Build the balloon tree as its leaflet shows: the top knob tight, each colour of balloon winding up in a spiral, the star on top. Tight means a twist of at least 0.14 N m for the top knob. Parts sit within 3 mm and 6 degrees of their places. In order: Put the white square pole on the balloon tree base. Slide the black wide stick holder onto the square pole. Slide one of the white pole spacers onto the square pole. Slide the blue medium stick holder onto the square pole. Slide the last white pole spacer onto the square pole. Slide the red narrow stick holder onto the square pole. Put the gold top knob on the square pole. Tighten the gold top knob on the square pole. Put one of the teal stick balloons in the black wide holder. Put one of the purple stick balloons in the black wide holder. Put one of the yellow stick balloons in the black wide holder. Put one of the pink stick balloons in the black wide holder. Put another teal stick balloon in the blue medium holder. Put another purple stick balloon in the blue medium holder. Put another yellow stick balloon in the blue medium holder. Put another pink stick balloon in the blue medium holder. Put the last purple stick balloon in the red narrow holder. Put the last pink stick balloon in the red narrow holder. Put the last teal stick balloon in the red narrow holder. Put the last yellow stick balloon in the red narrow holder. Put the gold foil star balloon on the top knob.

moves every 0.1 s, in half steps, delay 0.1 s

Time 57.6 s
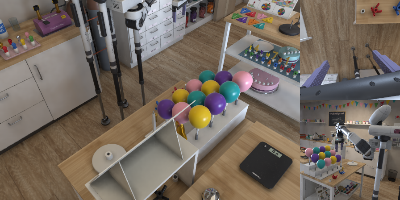C544 R540701649500600500442500418110e513676729

hold
B500499500
B501496500
B503492499
B504487499
B505483499
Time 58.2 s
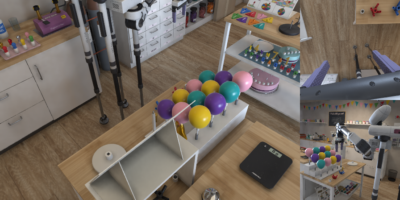C544 R539701648500600500442500418110e513676727

B506479498
B507475498
B508472498
B509469498
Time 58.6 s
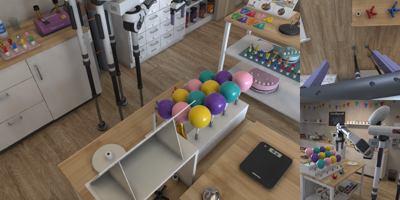C544 R536701639500600500442500419110e510676718

B510466497
B510463497
B511461497
B512458496
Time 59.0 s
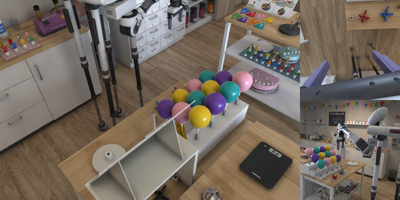C544 R531701624500600500441500419110e505676704

B513457496
B513456496
B513455497
B513454497
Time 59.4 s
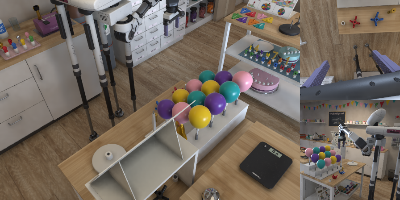C544 R524701605500600500441500420110e500676685

B513454496
B513454496
B513455496
B512457497
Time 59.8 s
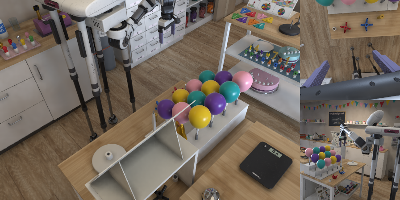C544 R516701585500600500440500420110e493676665

B512458497
B512460497
B511462497
B510465497
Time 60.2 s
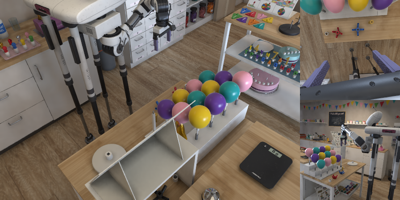C544 R509701566500600500439500421110e486676647

B509467497
B508471497
B508474498
B507478498
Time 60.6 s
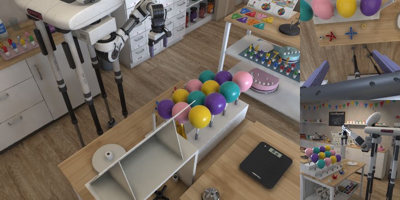C544 R503701552500600500438500421110e481676633

B505482499
B504486499
B503490499
B502494499
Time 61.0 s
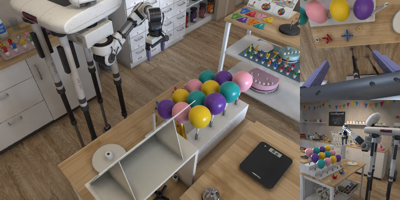C544 R500701543500600500438500422110e478676625

hold
hold
hold
hold
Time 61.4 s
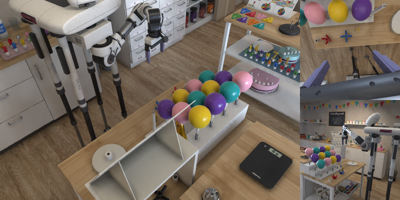C544 R499701542500600500438500422110e478676623

hold
E504500
E519501
E535501
E540501
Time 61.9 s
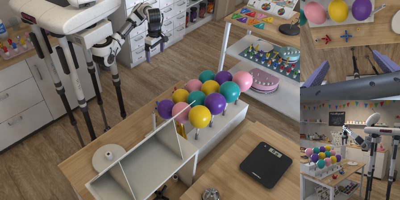C544 R499701542500600500438500422110e478676623

hold
hold
hold
hold
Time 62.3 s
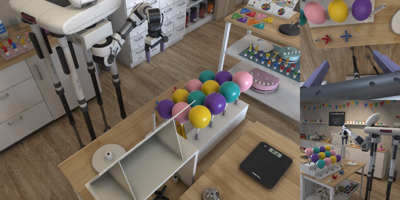C544 R499701542500600500438500422110e478676623

hold
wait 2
R496504473502502501460
R494512445502504501460
R492534422502506501460
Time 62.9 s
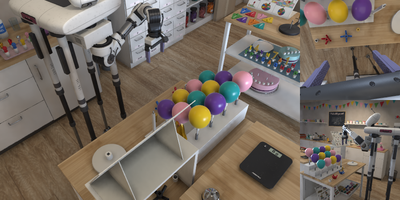C544 R499702540500600500437500422110e479675622

R492556412502508501500e550488440
R493568406501508503460e554492430
R496568403501506503460e555494422
R498564402500506500467
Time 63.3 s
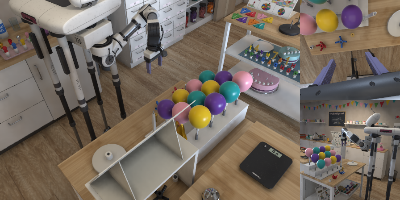C544 R498712523498600502434501425069e489672609

R501562402498506499500
R499564405497508498500e562542412
R493568406497508498500e559552412
R485574411497506498500
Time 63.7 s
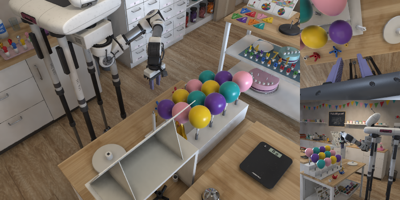C544 R497725502498600503430501429036e502675591

R481576417497504498500
R483578440497504498500
R490574462
R497548483
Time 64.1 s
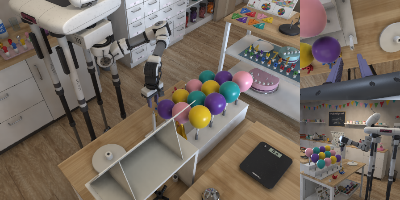C544 R494741486500600502427501431036e509682574

R499518494
hold
R500500500498502499500
R500500500
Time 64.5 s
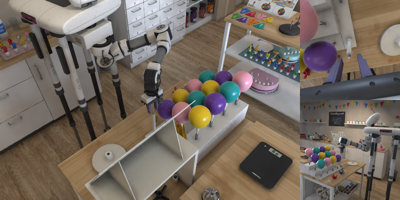C544 R494747484500600501427501431036e511685572

hold
R500504500
R503528502499504502500
R505554503499508502500
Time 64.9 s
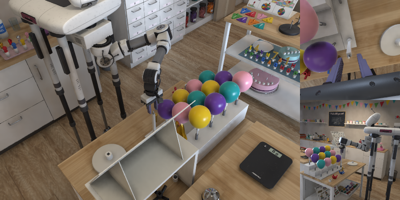C544 R494747484500600500427501432036e511685572

R503564502500508500500
R500558500500504500500
R500546500
R501534498
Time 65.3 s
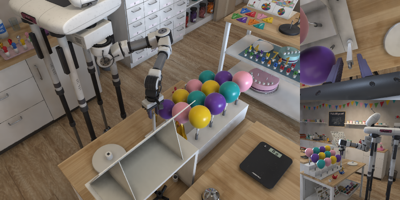C544 R494759484500600500424500436036e512692572

R501518498
R500506500
hold
R500500500500500500464
hold
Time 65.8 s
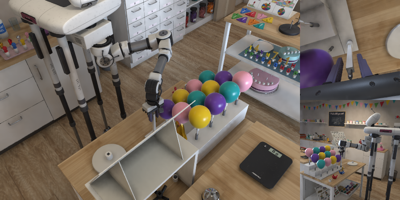C544 R495764484499600500424500435036e513694572

R500500500
hold
hold
hold
hold
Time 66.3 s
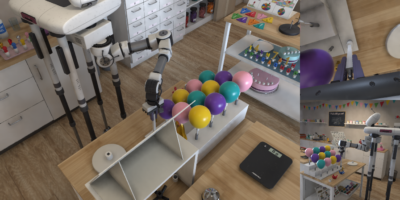C544 R494764484499600500424500435014e513694572

hold
R500496500
R500476500
R500452500
R500440500
R500444500
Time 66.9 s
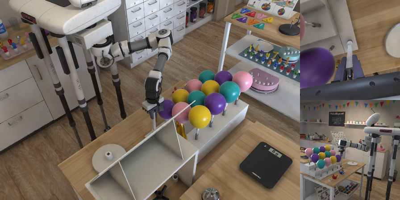C544 R494759484500600500424500435013e512692572

R503466499
R503488499
R500498500
hold
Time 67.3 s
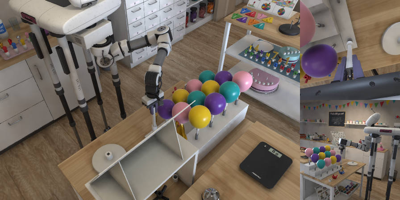C544 R495751484499600500424500435013e511688573

hold
hold
R484480492
R463460480
R435464464
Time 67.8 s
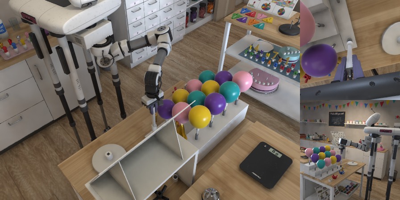C544 R494750483499600500424499435013e511687572

R415484455500498500500
R405496448
R404498450500498500500
R404496450499498502500
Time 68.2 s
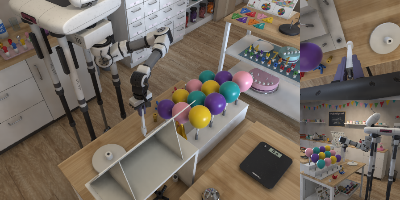C544 R478745474500600500424500435013e511683558

R405494448499498502500
R405496448499498502500
R402496448500498500500e477502402
R402496448500498500500e473518397
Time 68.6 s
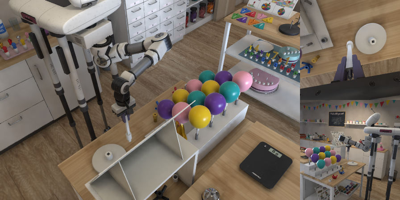C544 R457744464499600500425500434013e508680538

R404498450500498500500e464514399
R411502452
R423506460500498500500
R451522476499498502500
